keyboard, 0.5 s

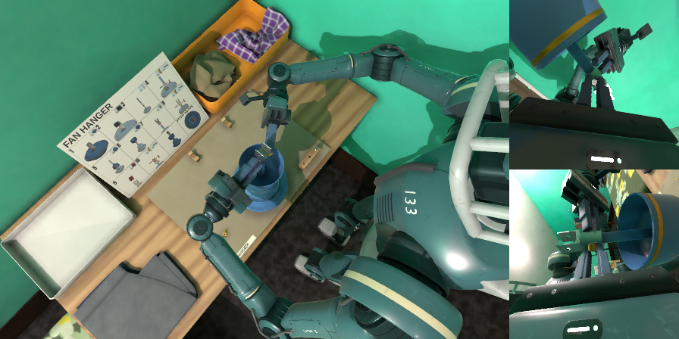R 40 732 288, -13 9 -99, -13 99 10, 12. L 4 733 245, 65 -1 76, -53 -72 45, 10. Base. Camera 1059, 0 95 30, 100 0 0

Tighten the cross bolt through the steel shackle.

R> x12 L> i30 j35 x10
